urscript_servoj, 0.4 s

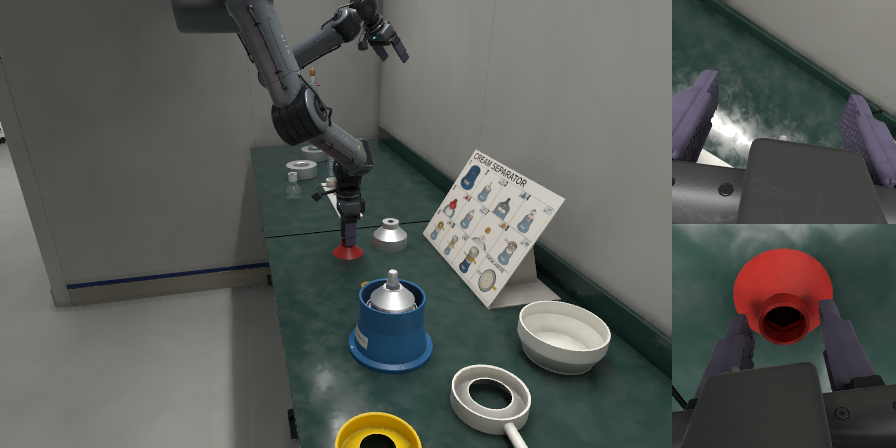R joints 17 20 -63 72 -44 -54 101, 304 -98 49, 0 -1 -100, -1 -100 1, 51. L joints 16 22 -13 116 24 -94 15, 574 334 501, 61 25 -75, 40 -92 2, 94. Torso joints 768. Base. Camera 18 -1290 642, 19 89 -41, 98 -21 -2
servoj([0.2929, 0.3497, -1.0970, 1.2587, -0.7699, -0.9463, 1.7574]) # right
rq_move(115) # right
servoj([0.2869, 0.3917, -0.2201, 2.0272, 0.4234, -1.6359, 0.2540]) # left
rq_move(0) # left
set_torso([0.768])
set_base([0.000, 0.000, 0.0000])

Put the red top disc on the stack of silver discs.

servoj([0.2959, 0.3411, -1.1168, 1.2261, -0.7298, -0.9231, 1.7322]) # right
servoj([0.2865, 0.3906, -0.2188, 2.0273, 0.4232, -1.6357, 0.2526]) # left
